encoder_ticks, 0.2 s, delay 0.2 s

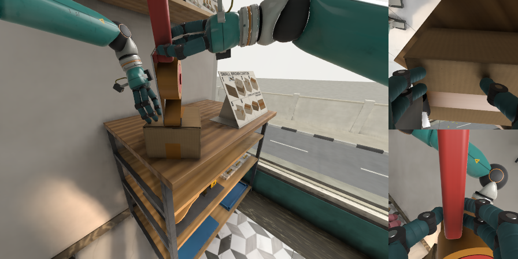R joints 65 27 -32 85 107 -51 15, 515 118 315, 4 99 -16, 88 4 47, 15, tips 0 -18 145, 12 15 146, -12 14 146. L joints 90 48 -81 52 -64 75 26, 609 203 134, 0 -35 -94, 99 12 -5, 67, tips 0 43 146, 12 -42 146, -12 -42 147. Torso joints 479. Base. Head 8 24. Camera 198 13 269, 91 13 -40, 14 -99 0
2787,2350,1684,3018,3262,1472,2222,15,0,-18,145,12,15,146,-12,14,146,3068,2594,1130,2644,1322,2905,2341,67,0,43,146,12,-42,146,-12,-42,147,479,0,0,2048,2139,2320

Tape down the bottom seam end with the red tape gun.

2711,2383,1670,3163,3197,1545,2176,1,0,6,133,12,-5,137,-12,-6,137,3061,2593,1128,2646,1319,2896,2339,70,0,45,146,12,-42,148,-12,-42,147,479,0,0,2048,2138,2320
